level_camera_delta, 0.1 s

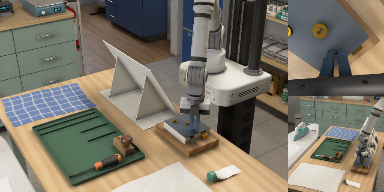R 176 853 1318, 0 100 -1, 99 0 -17, 8. Base. Camera 933, -1 47 88, 100 2 0

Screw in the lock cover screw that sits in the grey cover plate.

R501500501501559499492
